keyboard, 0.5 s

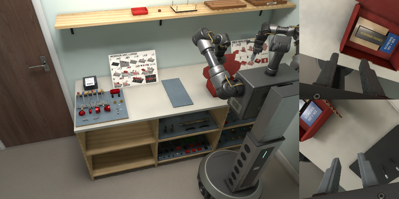R 883 985 1639, -9 99 -5, 33 8 94, 30. L 541 994 1476, 6 100 0, 93 -6 37, 37. Base. Camera 2037, 0 66 75, 100 0 0

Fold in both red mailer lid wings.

R> a17 r3 w4 k1 q7 L> a16 r12 w8 i1 e17 x5
